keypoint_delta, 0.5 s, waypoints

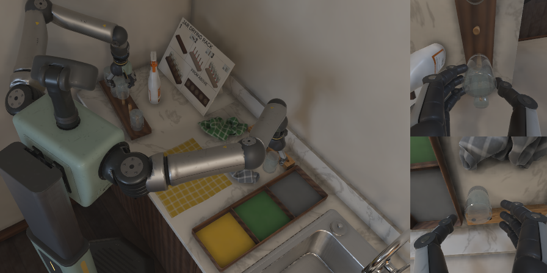R 388 1310 1025, 15 98 11, -56 -1 83, 81, tips 0 -50 145, 23 48 146, 0 48 146, -23 48 146. L -282 1246 1340, -7 98 16, -93 -1 -38, 54, tips 0 37 145, 23 -28 147, 0 -34 146, -23 -24 147. Base. Camera 2320, 6 76 64, 100 -8 0

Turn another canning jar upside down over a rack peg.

R500521500t500500500i500500500m500500500r500500501 L500542499514501506486501494t500487498i500507499m500507499r500506499 B500500500
